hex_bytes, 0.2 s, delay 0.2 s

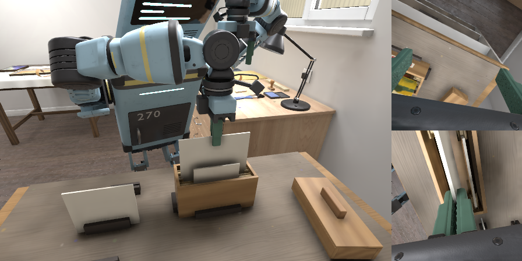R 48 259 432, 0 100 0, 19 0 -98, 3. L 126 125 708, 0 100 0, 91 0 42, 110. Base. Camera 473, 0 48 88, 100 0 0

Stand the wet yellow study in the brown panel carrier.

8077FC8127FB7F5802FFC800800800800800800000800800800
